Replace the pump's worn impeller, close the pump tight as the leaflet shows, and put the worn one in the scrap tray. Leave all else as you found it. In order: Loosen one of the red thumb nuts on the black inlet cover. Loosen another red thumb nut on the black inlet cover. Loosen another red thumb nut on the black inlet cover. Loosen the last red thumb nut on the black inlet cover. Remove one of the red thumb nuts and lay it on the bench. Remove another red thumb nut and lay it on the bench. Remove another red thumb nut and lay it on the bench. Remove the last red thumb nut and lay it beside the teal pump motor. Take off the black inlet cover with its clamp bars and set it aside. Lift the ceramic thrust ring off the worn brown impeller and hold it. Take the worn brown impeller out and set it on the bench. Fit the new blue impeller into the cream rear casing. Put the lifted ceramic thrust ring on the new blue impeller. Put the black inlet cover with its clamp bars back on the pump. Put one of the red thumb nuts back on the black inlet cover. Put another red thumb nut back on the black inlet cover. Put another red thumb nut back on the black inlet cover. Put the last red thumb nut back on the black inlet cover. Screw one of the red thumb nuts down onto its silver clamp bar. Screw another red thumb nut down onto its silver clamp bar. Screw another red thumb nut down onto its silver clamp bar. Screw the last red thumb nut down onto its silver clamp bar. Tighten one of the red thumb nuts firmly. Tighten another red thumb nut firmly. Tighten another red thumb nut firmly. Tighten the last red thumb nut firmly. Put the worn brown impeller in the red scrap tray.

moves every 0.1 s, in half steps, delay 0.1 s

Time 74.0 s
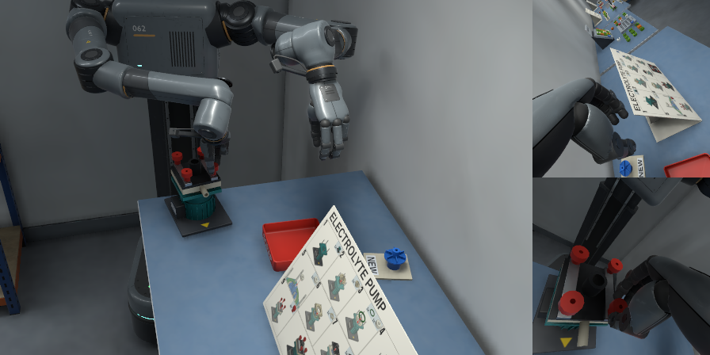C535 R469720575500600500506500600019t517528623i525563624m506564625r487542556e398667597 L531674525500600500466500594034t516478624i526428625m506428625r487459567e549658629

R500502502
hold
hold
hold
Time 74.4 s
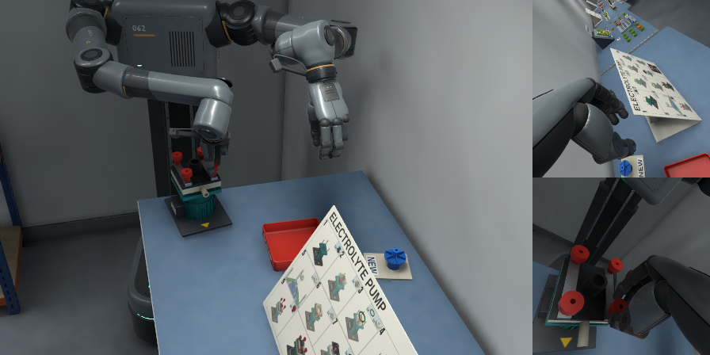C535 R469721575500600500506500600019t517528623i525563624m506563625r487542556e398667597 L531674525500600500466500594034t516478624i526428625m506428625r487459567e549658629

R500498498500502500500t501512497i500494499m500493497r500501500
R499498496500506500500t500504499i500498499m500498499r500501500
R499498496500508500500t500499500i500501500m500501500r500499500
R499498496500512500500t500498500r500499500
R500498498500530500500t500498500i500501500m500501500
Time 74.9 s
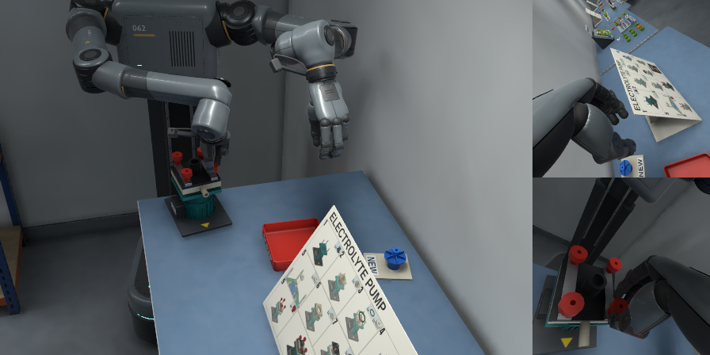C535 R469720575500600500510500599022t517527623i525565625m506566625r487542556e397667597 L531673525500600500466500594034t516478624i526428625m506428625r487459567e549658629

R500500498500556500500t500497500i500501500m500501500e435504487
R498500498498584500500t500496500i500504500m500505499r500500502
R498500500500606500500t500497500i500505499m500505499r500499505e385496489
R498502502500616500500r500498506
